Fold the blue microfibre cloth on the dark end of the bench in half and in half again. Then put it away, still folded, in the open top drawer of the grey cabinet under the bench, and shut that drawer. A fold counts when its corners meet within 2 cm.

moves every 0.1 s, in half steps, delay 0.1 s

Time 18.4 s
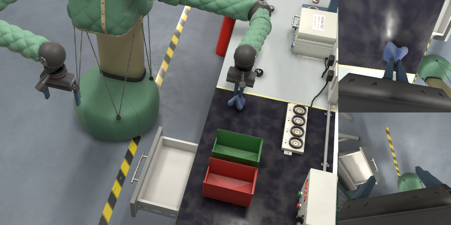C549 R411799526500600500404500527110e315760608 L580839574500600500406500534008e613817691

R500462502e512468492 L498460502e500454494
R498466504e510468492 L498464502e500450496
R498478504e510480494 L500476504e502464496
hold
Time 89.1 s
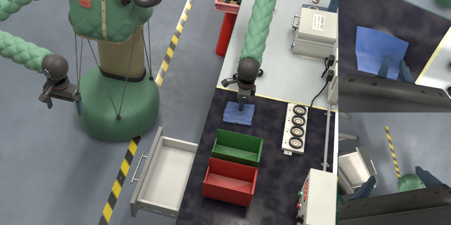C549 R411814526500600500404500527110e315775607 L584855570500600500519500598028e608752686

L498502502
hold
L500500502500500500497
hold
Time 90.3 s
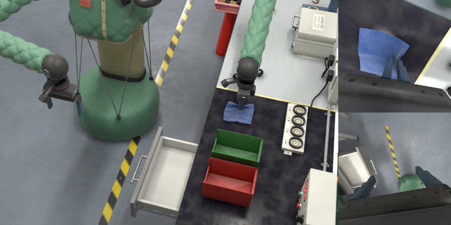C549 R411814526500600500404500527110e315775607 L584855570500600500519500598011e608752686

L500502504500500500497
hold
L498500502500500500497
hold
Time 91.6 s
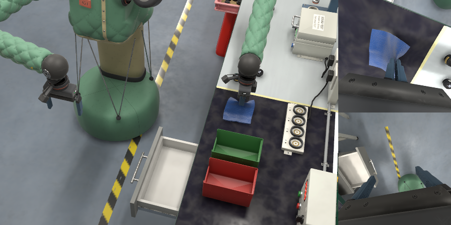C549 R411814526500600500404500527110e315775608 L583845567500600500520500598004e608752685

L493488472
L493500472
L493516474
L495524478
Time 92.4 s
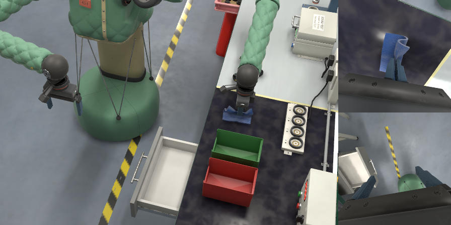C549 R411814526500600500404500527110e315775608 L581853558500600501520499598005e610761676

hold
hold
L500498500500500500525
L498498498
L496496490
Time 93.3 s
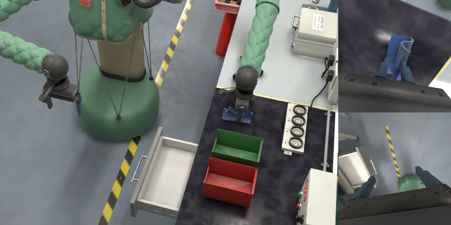C549 R411814526500600500404500527110e315775608 L580852554500600501520499598030e611766673

L494478484
L496474490
L498472496500498500500
L498478500500486500500
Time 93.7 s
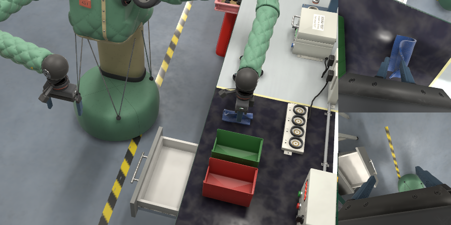C549 R411814526500600500404500527110e315775608 L580848550500600501520499598029e611768671

L498490504500472500500
L500496506498466500500
L500494506498464498500
L500494506500462498500
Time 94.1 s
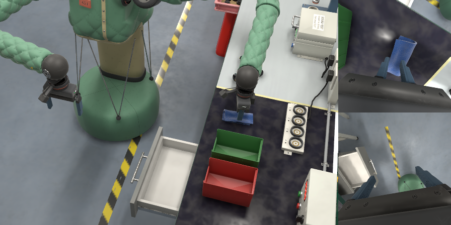C549 R411814526500600500404500527110e315775608 L580847551500600500500500600030e610766672

L498496504500464500500
L500496504500464500500
L500496506500464500500
L500494506500464500500
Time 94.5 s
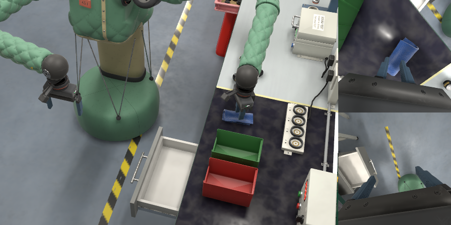C549 R411814526500600500404500527110e315775608 L580847551500600501473500596030e610765672

L498494506500464500500
L498494504500464500500
L500494504498462500500
L500494506498464500500
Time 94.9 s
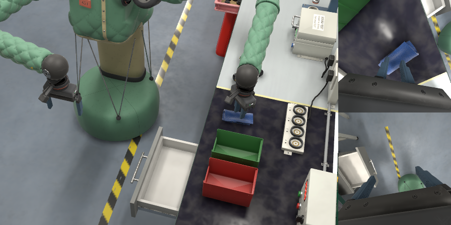C549 R411814526500600500404500527110e315775608 L580846552500600501448499586030e610763673

L500494506500464500500
L498496506500464500500
L498496506500464500500
L500494506500464500500
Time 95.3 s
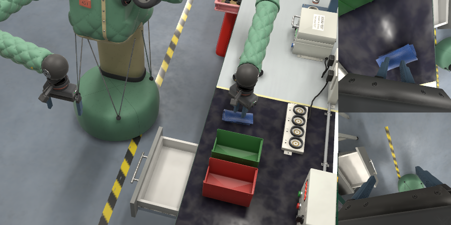C549 R411814526500600500404500527110e315775608 L580846553500600500428500569030e610762673

L500494504500462500500e498502488
L500494504500464500500
L498494506500464500500
L498494506498466500500
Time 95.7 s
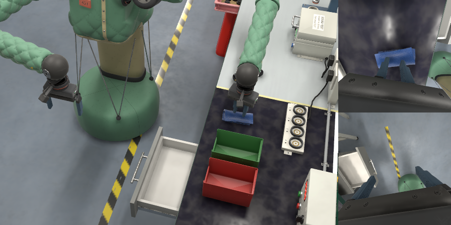C549 R411814526500600500404500527110e315775608 L580846553500600500412500547030e609759673

L500494506498466498500
L500496504500472500500
L498496504500478500500
L498496504500488500500
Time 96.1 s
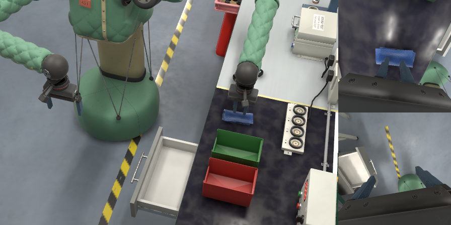C549 R411814526500600500404500527110e315775608 L580846554500600500403500525030e608757674

hold
hold
L500498512500494500540
L501502522500488500540
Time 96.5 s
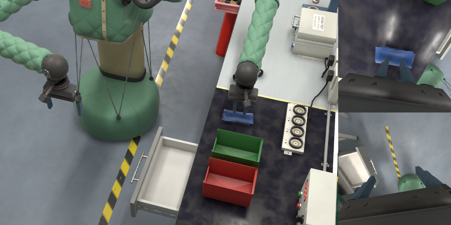C549 R411814526500600500404500527110e315775608 L580845554500600500402500522030e608757674

L501504528500484500540
L501506528500482500540
L499512522500486500525
L500516514
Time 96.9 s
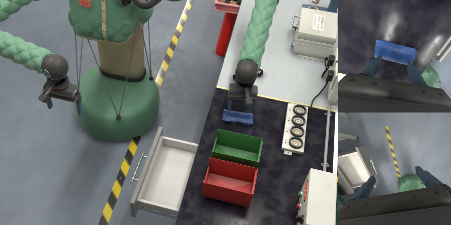C549 R411814526500600500404500527110e315775608 L580848559500600500400500510084e607753677

L500516506
L500514504498502500500
L500510506498510500500
L500504506500516500500
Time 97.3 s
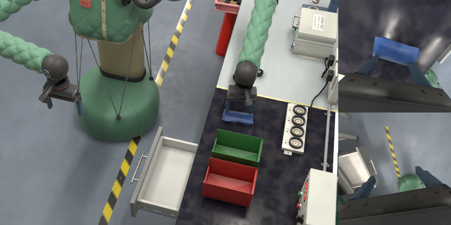C549 R411814526500600500404500527110e315775607 L580852560500600500400500510084e608753678

L498500504500516500500
L498500504500514500500
hold
L500498504
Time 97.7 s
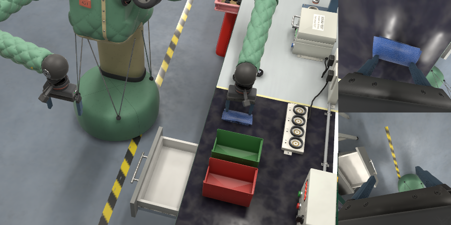C549 R411814526500600500404500527110e315775608 L580853561500600500402500521084e608754678

hold
hold
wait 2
L500500502
L500502502
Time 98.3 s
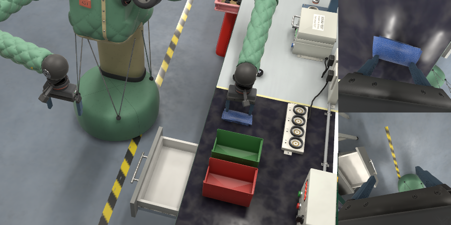C549 R411814526500600500404500527110e315775608 L580853561500600500402500521084e608754678

L498502502
L498500502
L498500502
hold
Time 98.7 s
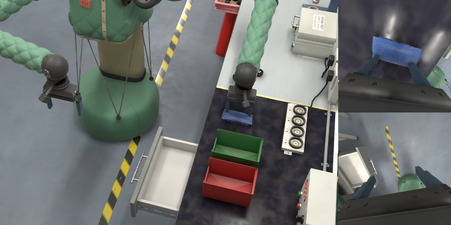C549 R411814526500600500404500527110e315775608 L580854561500600500402500521084e608754677

hold
L500498502
hold
hold
L498498502
L498500502
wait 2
L500500502
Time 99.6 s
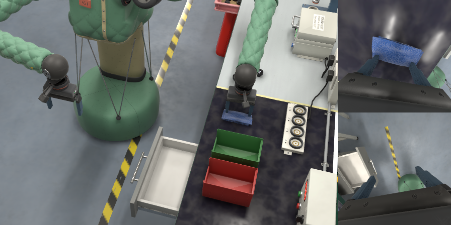C549 R411814526500600500404500527110e315775607 L580854561500600500402500521084e608754677

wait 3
L498486502
L498474502
L490462498
L482456491
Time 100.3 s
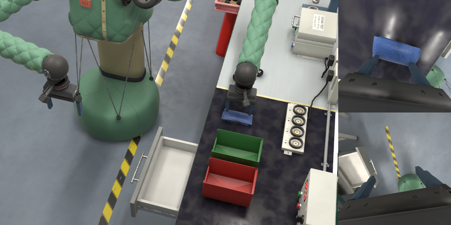C549 R411814526500600500404500527110e315775608 L580850560500600500402500521084e608754678

L476460485
L478470485
L486484492
L494492498
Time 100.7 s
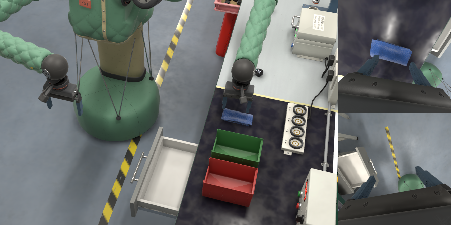C549 R411814526500600500404500527110e315775607 L576845557500600500402500521084e608755676

hold
hold
L496496504500492498497
L494498504500482496500
L490498504502472494497
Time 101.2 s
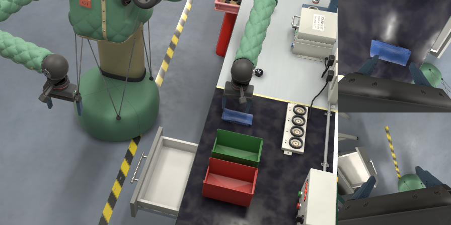C549 R411814526500600500404500527110e315775608 L575845557501600500401501517081e608755676

L488498504502466494500
L486500504502462494497
L488498504502462494500
L488498504502462494497
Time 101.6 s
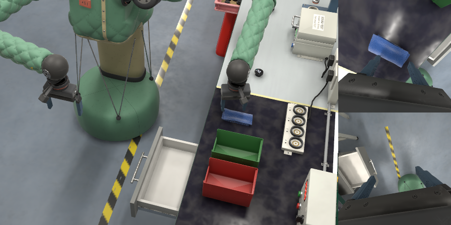C549 R411814526500600500404500527110e315775607 L573845558504600503400505492075e607754673

L488498504502462494500
L488498504502462496497
L488498506502462496500
L488498506502462494497
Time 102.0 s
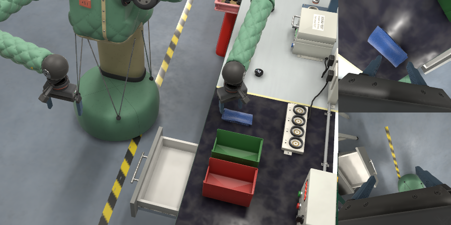C549 R411814526500600500404500527110e315775608 L571846558507600506407509465069e607755670

L486500506502462494500e497512470
L486500506502462494497e497512472
L486498504502462494500
L488498504502462494497
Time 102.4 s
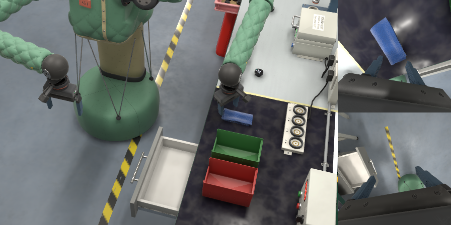C549 R411814526500600500404500527110e315775608 L568846559509599510421513440063e606754667

L488498506502460494500
L488500506502462494497
L488500504500464494500
L492502504500472496497
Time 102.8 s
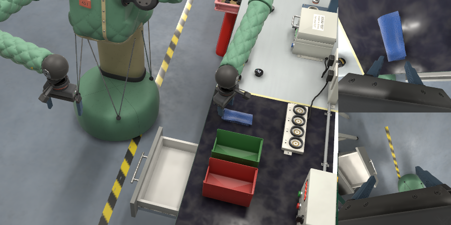C549 R411814526500600500404500527110e315775608 L566847559510598515441518421057e605755664

L494504504502480496500
L494510504502488498497
L494520504
L498522504498500500497
